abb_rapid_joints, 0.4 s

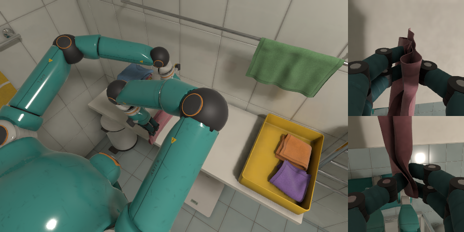R joints 136 35 -98 112 -72 77 3, 371 1 1029, 21 -18 -96, 6 -98 20, 0, tips 0 -6 144, 12 8 145, -12 8 145. L joints 120 41 -99 78 -70 61 -27, 583 16 1018, 22 -19 -96, 6 -98 21, 0, tips 0 10 146, 12 -6 148, -12 -6 147. Torso joints 463. Base. Camera 89 -333 1667, 48 37 -79, 58 -81 -2
T_ROB_R: MoveAbsJ [136.1,35.1,-97.8,111.9,-72.3,76.7,2.9], vmax, fine, tool0;
T_ROB_R: g_MoveTo 0.0;
T_ROB_R: Set_thumb [0.0,-5.9,143.6];
T_ROB_R: Set_index [11.5,8.0,145.2];
T_ROB_R: Set_middle [-11.5,7.7,145.4];
T_ROB_L: MoveAbsJ [120.2,41.2,-98.7,78.2,-70.1,61.5,-26.8], vmax, fine, tool0;
T_ROB_L: g_MoveTo 0.0;
T_ROB_L: Set_thumb [0.0,10.3,146.3];
T_ROB_L: Set_index [11.5,-6.0,147.9];
T_ROB_L: Set_middle [-11.5,-5.7,147.3];
Set_torso [463.2];
Set_base [0.0,0.0,0.0];

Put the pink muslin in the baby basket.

T_ROB_R: MoveAbsJ [136.1,35.2,-97.7,112.1,-72.3,76.6,3.0], vmax, fine, tool0;
T_ROB_R: Set_thumb [0.0,4.8,138.0];
T_ROB_R: Set_index [11.5,0.2,141.9];
T_ROB_R: Set_middle [-11.5,-1.0,141.7];
T_ROB_L: MoveAbsJ [120.3,41.1,-98.8,78.2,-70.1,61.5,-26.7], vmax, fine, tool0;
T_ROB_L: g_MoveTo 0.2;
T_ROB_L: Set_thumb [0.0,-8.4,137.4];
T_ROB_L: Set_index [11.5,9.1,140.4];
T_ROB_L: Set_middle [-11.5,8.2,140.7];
Set_base [7.8,-36.2,0.0];
